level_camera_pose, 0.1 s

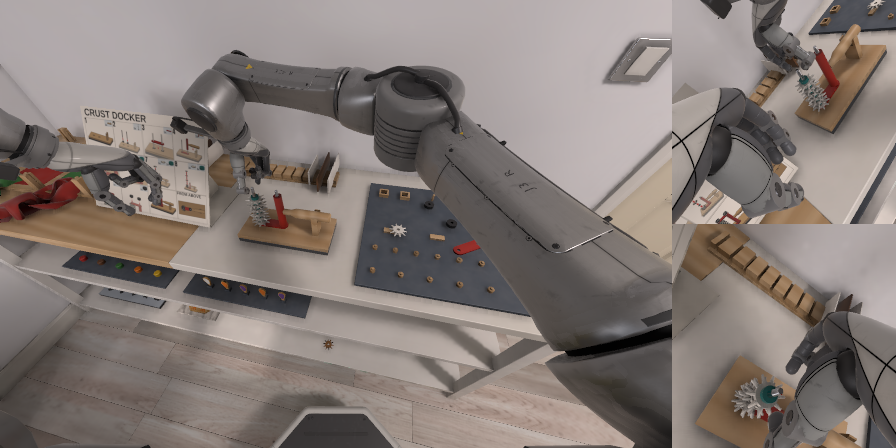R -213 376 494, -6 97 -22, 22 22 95, 28, tips 15 20 122, 17 82 123, 7 47 80, -11 43 71. L -402 327 376, 0 100 0, -63 0 -78, 30, tips 15 -28 135, 26 -74 136, 7 -74 135, -11 -44 71. Base. Head 0 46. Camera 531, 0 72 70, 100 0 0
R447594373494597478522522595028t500500500i500500500m500500500r500500500 L400582344500600500437500422030t500500500i500500500m500500500r500500500 B500500500 E500500

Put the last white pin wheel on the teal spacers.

R447588374494597478522522595028
